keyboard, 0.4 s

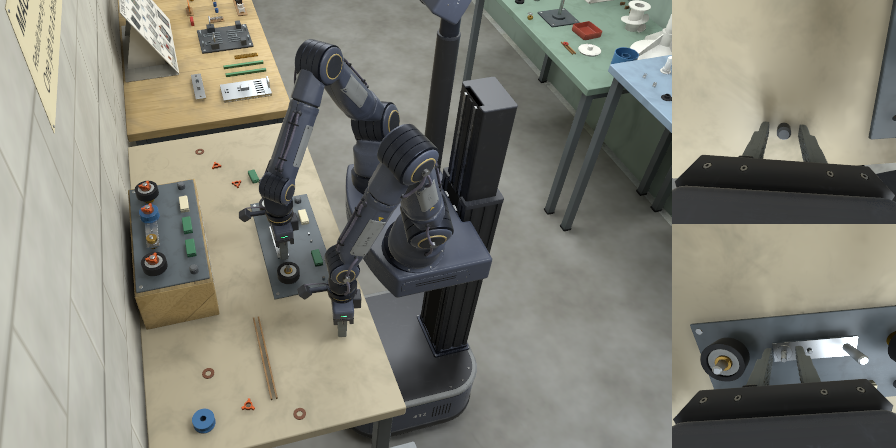R -141 1270 1149, 0 100 0, -26 0 97, 32. L 14 1289 922, 0 100 0, -8 0 100, 41. Camera 1304, 0 71 70, 100 0 0

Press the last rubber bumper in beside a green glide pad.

L> x40
